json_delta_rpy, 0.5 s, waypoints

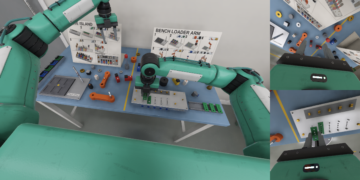R 442 -4 84, 0 -1 -100, -1 -100 1, 21. L 713 246 243, 0 0 -100, 44 -90 0, 60. Base. Camera 129 12 548, 58 8 -81, 14 -99 0

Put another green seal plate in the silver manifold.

{"right": {"position": {"x": 0.5, "y": 7.8, "z": -20.2}, "rotation": {"roll": 0.3, "pitch": -0.1, "yaw": 0.5}, "grip": 0.10}, "left": {"position": {"x": 0.0, "y": -0.4, "z": 0.1}, "rotation": {"roll": 0.1, "pitch": 0.0, "yaw": 0.0}}, "base": {"forward": 0.0, "left": -0.1, "turn_left": 0.1}}
